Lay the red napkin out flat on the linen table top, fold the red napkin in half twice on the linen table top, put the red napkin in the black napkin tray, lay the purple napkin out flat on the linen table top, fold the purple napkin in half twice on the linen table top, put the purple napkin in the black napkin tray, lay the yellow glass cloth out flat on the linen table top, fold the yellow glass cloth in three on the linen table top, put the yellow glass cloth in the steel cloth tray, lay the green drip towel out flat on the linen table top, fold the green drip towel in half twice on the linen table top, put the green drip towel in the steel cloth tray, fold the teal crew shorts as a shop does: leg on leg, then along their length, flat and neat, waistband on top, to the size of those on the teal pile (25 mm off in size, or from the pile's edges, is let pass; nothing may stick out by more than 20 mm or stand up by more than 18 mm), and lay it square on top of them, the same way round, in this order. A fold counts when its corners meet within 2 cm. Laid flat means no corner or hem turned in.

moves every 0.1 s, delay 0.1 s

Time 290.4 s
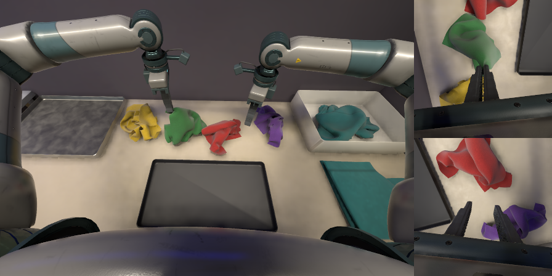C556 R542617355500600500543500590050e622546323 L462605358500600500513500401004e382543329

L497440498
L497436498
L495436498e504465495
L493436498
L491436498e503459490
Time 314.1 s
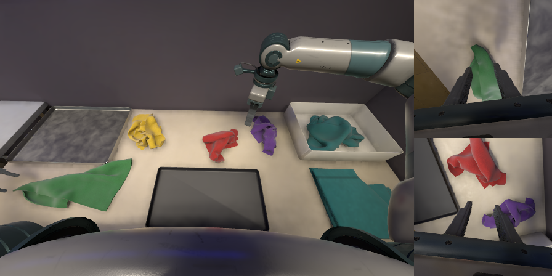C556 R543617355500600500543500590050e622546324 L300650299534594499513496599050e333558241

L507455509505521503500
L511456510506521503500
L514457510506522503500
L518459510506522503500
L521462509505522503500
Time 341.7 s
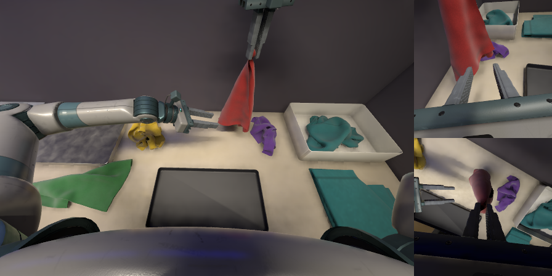C556 R535563373500600501597500526014e604514326 L507619355582550528532500405046e369580315

R504499495500524500500
R504499494500524500500
R504499494500524500500e502494496
R504499495500524500500
R503499495500524500500
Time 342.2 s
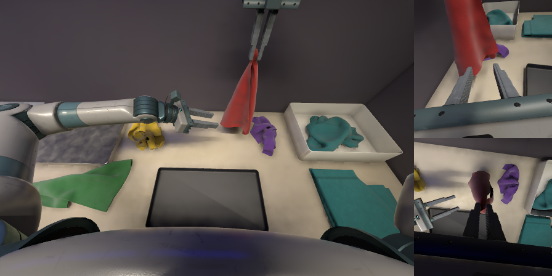C556 R536563372500600501600500491013e606512325 L507619355582550528532500405046e369579315

R504499495500524501500
R504499495500524501500
R504499495500524501500
R504499495500524500500
R503499495500524500500e500494496
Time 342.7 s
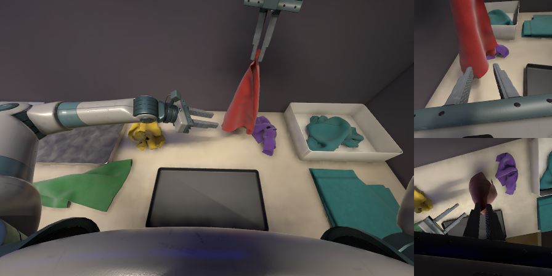C556 R538563370499600501591501458013e608510323 L507619355582550528532500405046e369579315

R503499495500524500500
R504499495500524500500
R504499495500524500500
R504499495500524500500
R504499495500524500500
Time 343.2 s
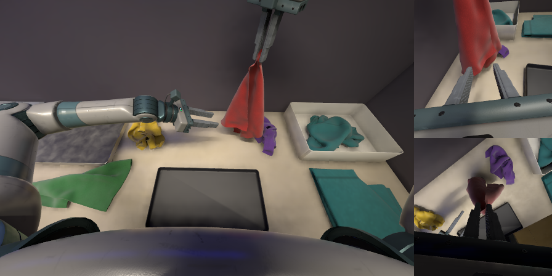C556 R539563369500600501571500429013e609507321 L507618355582550528532500405046e369579315

R504499495500524500500
R504499495500524500500
R504499495500524501500e502494496
R503499495500524501500
R503499495500524501500
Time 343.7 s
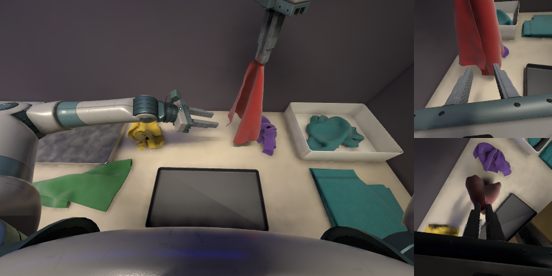C556 R541563367500600500542500409012e610505319 L507618355582550528532500405046e369579315

R503499495500520500500
R503499496500516500500
R502499497500510500500
hold
hold
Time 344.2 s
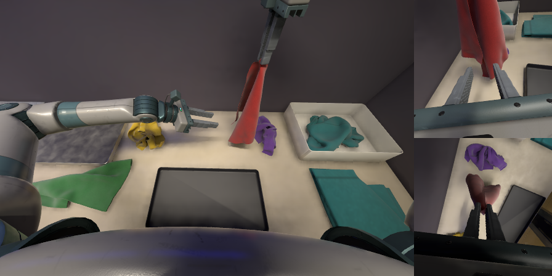C556 R542563366500600500519500402012e611503317 L507618355582550528532500405046e369579315

hold
hold
hold
hold
hold
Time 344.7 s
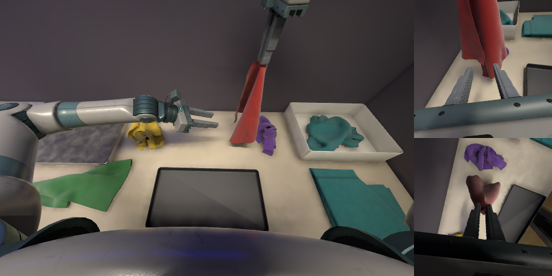C556 R542563366500600500518500402012e612503317 L507618355582550528532500405046e369579315

R499499498
hold
hold
hold
hold
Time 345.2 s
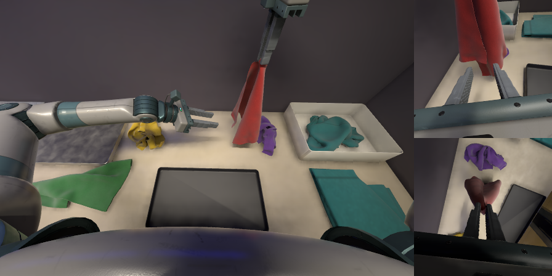C556 R541563366500600500518500402012e611503317 L507618355582550528532500405046e369579315

hold
hold
hold
hold
hold
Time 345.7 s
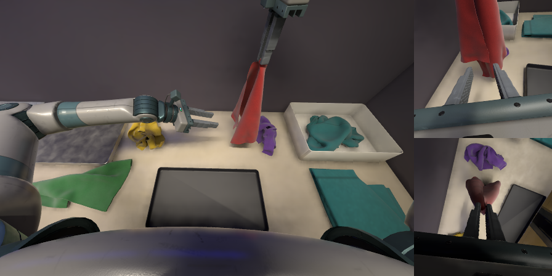C556 R541563366500600500518500402012e611503317 L507618355582550528532500405046e369579315

hold
hold
hold
hold
hold
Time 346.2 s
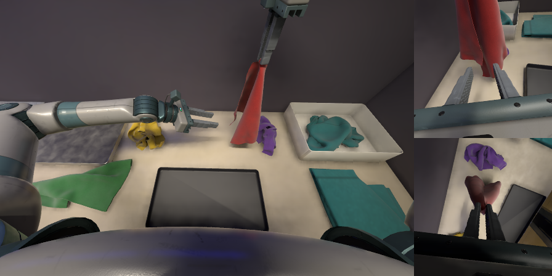C556 R541563366500600500518500402012e611503317 L507618355582550528532500405046e369579315

L508504501500497500500
L517509504500493500500
L528516508500487500500
R501500499 L534519512500483500500
L535520514500482500500
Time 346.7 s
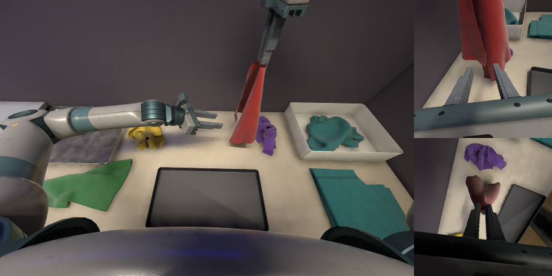C556 R541563366500600500518500402012e612503317 L512622357579551534540500408046e374587317

L531517514500484500500
L526515513501489500500
L523513512
L521513511501497500500
L519513511
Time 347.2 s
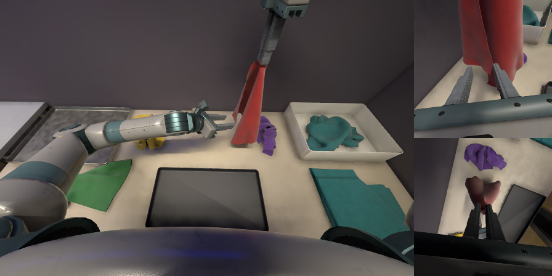C556 R542563366499600500518500402012e611503317 L524629362572551547554500416046e391605318

L515511510e516504506
L511508509
hold
hold
L500499500
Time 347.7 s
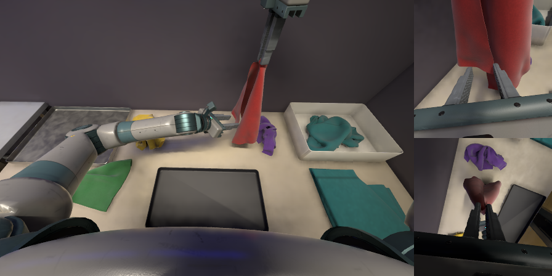C556 R541563366499600500518500402012e611503317 L529633366572551548555500417046e397607320

hold
hold
hold
hold
L499499499
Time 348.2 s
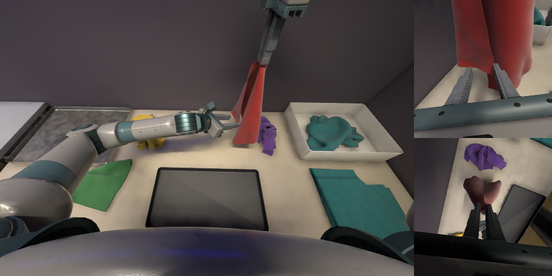C556 R542563366499600500518500402012e611503317 L529633366572551548555500417046e398607320

L498499499
hold
hold
hold
hold
L500499499500500500484
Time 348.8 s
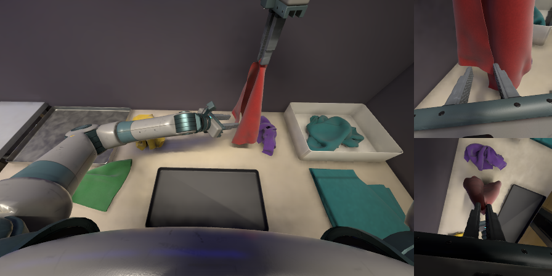C556 R542563366499600500518500402012e611503317 L529633367572551548555500417046e397607320

hold
hold
hold
L500499499500500500485
hold
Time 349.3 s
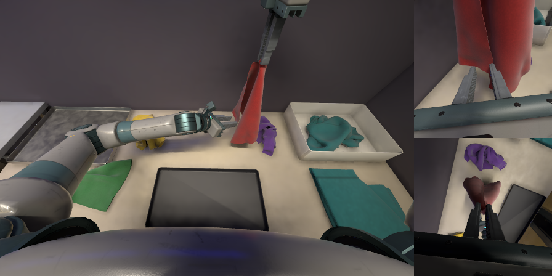C556 R542563366499600500518500402012e611503317 L529633367572551548555500417018e397607320

L500499499500500500485
hold
hold
hold
hold
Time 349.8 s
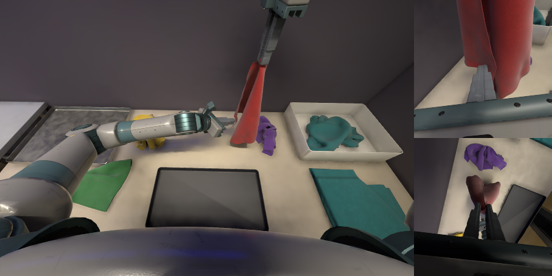C556 R541563366499600500518500402012e611503317 L529633367572551548555500417000e397607320

hold
hold
hold
hold
hold
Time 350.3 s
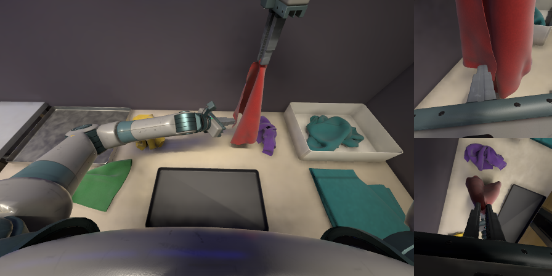C556 R542563366499600500518500402012e611503317 L529633367572551548555500417000e397607320

hold
hold
hold
hold
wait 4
R499499499500503500500 L497498497500499500514
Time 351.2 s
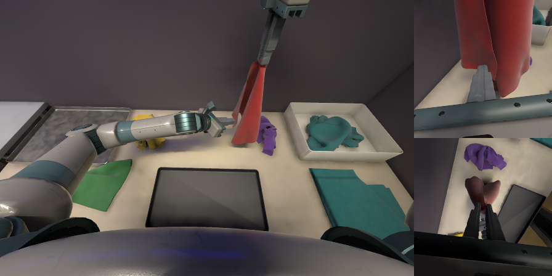C556 R542563366499600500518500402012e611503317 L529633367572551548555500417000e397607320

R499499500500507500500 L495496495500499500515
R498498500500511500500 L492494491500498500500
R498498500500515500500 L490492489500497500510
R498498500500517500500 L488491488500496500500
R498499500500519500500 L487490487501496500510
